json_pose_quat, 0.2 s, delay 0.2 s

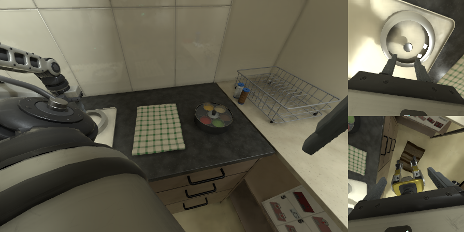R 276 -50 1238, 0 0 -100, 0 -100 0, 110. L 92 683 968, 0 0 -100, 88 -48 0, 47. Base. Head 46 43. Camera 98 59 1363, 51 52 -68, 72 -70 0
{"right": {"position": [0.276, -0.050, 1.238], "rotation": [0.000, -1.000, 0.000, 0.000], "gripper": 0.110}, "left": {"position": [0.092, 0.683, 0.968], "rotation": [0.002, 0.859, 0.511, 0.001], "gripper": 0.047}, "base": [0.000, 0.000, 0.000], "head": [0.800, 0.752]}

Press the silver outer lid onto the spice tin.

{"left": {"position": [0.101, 0.695, 0.940], "rotation": [-0.003, 0.857, 0.516, -0.001]}}
